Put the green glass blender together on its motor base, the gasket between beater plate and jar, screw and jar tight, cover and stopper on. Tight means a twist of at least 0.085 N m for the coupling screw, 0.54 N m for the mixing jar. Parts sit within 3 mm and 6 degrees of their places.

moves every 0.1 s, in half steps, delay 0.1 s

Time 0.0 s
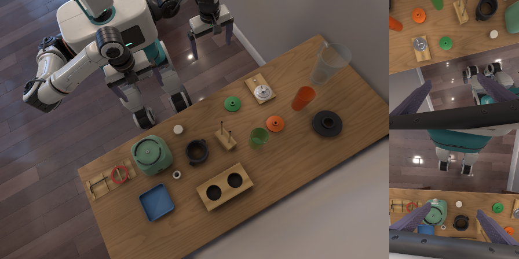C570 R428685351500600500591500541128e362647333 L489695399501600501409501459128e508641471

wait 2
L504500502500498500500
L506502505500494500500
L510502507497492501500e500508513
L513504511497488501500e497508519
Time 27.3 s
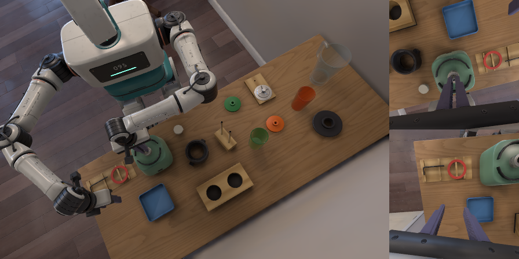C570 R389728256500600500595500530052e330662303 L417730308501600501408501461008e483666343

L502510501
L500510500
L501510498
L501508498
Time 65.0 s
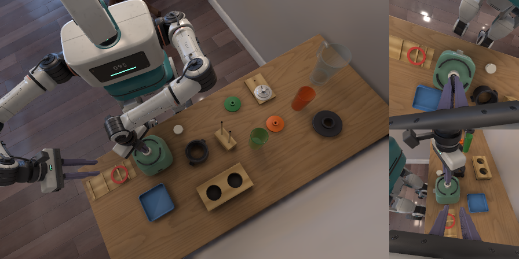C570 R383702286552584517531499405030e292669318 L418728308500600498570501571005e482654346

L500506500502592501500
L500506500502592501500
L499506502502592501500
L499506502500594500500
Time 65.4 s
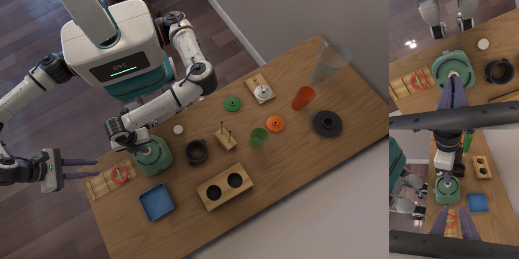C570 R383702286552584517531499405030e292670318 L418728308499600499600501509005e483657345

L499506502500594500500
L500506500502592501500
L500504500502592501500
L502504501500592500500
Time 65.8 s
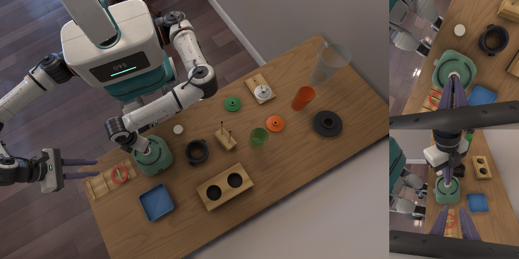C570 R383702286552584517531499405030e292670318 L418728308499600500581501442005e483661345

L502504501500592500500
L502504501501592498500
L502506501501592498500
L502506501501592498500
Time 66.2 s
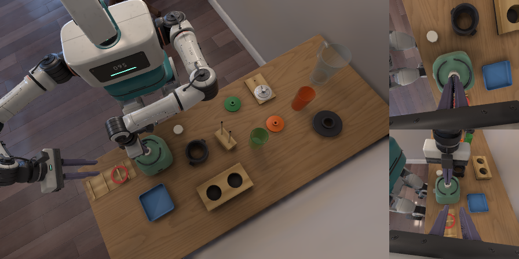C570 R383702286552584517531499405030e292670318 L417728308499600500524500403005e484663344

L502506501501592498500
L502506501501592498500
L502504501503592499500
L502506501503592499500
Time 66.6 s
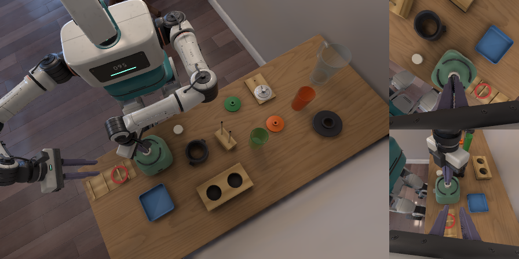C570 R383702286552584517531499405030e292670318 L417728308500600501455500411005e483666344

L502506501500592500500
L502506501500592500500
L502504501501592498500
L502506501501592498500
